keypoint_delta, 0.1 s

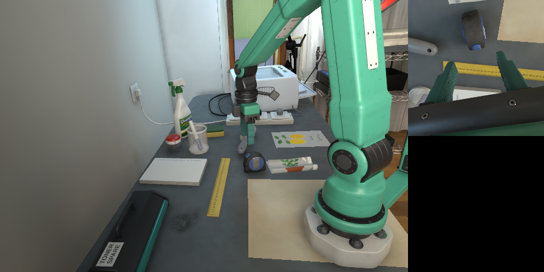R 108 357 741, 0 100 0, 15 0 -99, 57. Camera 490, -4 42 91, 100 9 0

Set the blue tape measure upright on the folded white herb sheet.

R512523502
